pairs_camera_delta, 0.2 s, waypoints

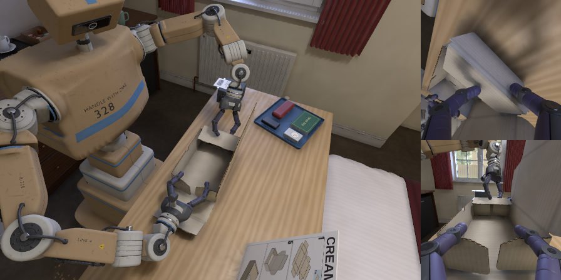R -56 132 769, 39 -62 68, 92 33 -22, 75, tips 0 -46 146, 0 45 147. L 49 -24 917, -24 93 29, 84 5 54, 45, tips 0 38 146, 0 -23 143. Base. Camera 736, 7 -68 -73

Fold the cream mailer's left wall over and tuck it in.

R: position x=-2 y=+5 z=+5 rotation rx=+0.1 ry=-0.1 rz=+0.2 grip=+1 thumb thumb_x=+0 thumb_y=-1 thumb_z=+0 index index_x=+0 index_y=+0 index_z=+0 | L: position x=-3 y=+10 z=-3 rotation rx=+2.6 ry=+7.7 rz=-4.3 grip=-24 thumb thumb_x=+0 thumb_y=-14 thumb_z=-2 index index_x=+0 index_y=+14 index_z=-3 | base forward=+0 left=+0 turn_left=+0.0
